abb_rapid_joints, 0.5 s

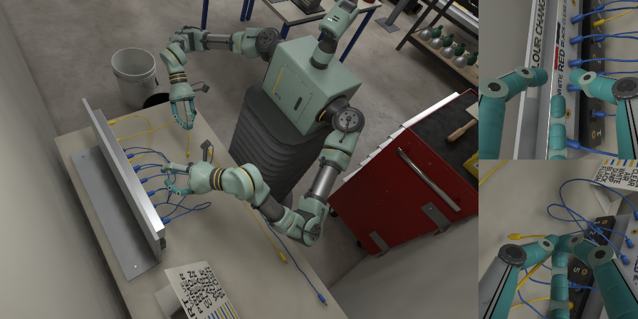R joints 52 54 -43 122 120 -78 58, 440 -120 212, 13 77 -63, 91 16 39, 0, tips 0 -5 147, 5 4 148, -6 5 148. L joints 60 33 -36 106 92 -82 93, 610 72 295, 53 -69 -50, -85 -42 -32, 27, tips 0 22 146, 19 -10 147, -18 -11 147. Torso joints 361. Base. Camera 786 430 1018, -44 -35 -83, -81 55 20
T_ROB_R: MoveAbsJ [51.7,53.6,-42.7,121.7,120.2,-78.1,58.0], vmax, fine, tool0;
T_ROB_R: g_MoveTo 0.0;
T_ROB_R: Set_thumb [0.0,-5.4,147.3];
T_ROB_R: Set_index [4.6,3.9,148.0];
T_ROB_R: Set_middle [-6.1,5.5,148.0];
T_ROB_L: MoveAbsJ [60.0,32.5,-36.4,105.6,92.4,-81.6,93.0], vmax, fine, tool0;
T_ROB_L: g_MoveTo 26.6;
T_ROB_L: Set_thumb [0.0,21.6,146.3];
T_ROB_L: Set_index [18.5,-10.3,146.7];
T_ROB_L: Set_middle [-18.2,-10.9,146.5];
Set_torso [361.4];
Set_base [0.0,0.0,0.0];

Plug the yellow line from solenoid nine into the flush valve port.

T_ROB_R: g_MoveTo 11.1;
T_ROB_R: Set_thumb [0.0,9.5,138.5];
T_ROB_R: Set_index [-14.4,-8.0,134.1];
T_ROB_R: Set_middle [12.9,-7.2,134.1];
T_ROB_L: g_MoveTo 26.9;
T_ROB_L: Set_thumb [0.0,21.5,146.3];
T_ROB_L: Set_index [18.6,-10.4,146.3];
T_ROB_L: Set_middle [-18.1,-11.0,146.5];
